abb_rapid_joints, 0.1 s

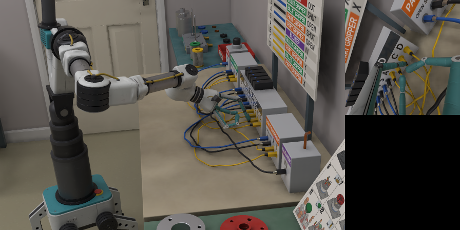R joints 104 100 -105 117 -147 42 64, 588 -557 63, 82 -28 -50, -47 16 -87, 12, tips 0 6 197, 13 7 146, -14 8 146. Torso joints 255. Base. Camera -252 -1905 877, 33 83 -45, 91 -40 -6
MoveAbsJ [103.9,99.6,-105.2,117.4,-146.9,42.0,64.1], vmax, fine, tool0;
g_MoveTo 12.0;
Set_thumb [0.0,6.1,196.6];
Set_index [13.2,7.5,145.6];
Set_middle [-13.8,8.0,146.3];
Set_torso [255.2];
Set_base [0.0,0.0,0.0];

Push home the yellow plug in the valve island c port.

MoveAbsJ [103.8,98.2,-104.9,115.3,-146.1,41.4,63.5], vmax, fine, tool0;
g_MoveTo 0.0;
Set_thumb [0.0,-0.9,200.6];
Set_index [13.3,7.5,145.5];
Set_middle [-13.8,8.1,146.2];
Set_base [0.2,-0.1,0.0];
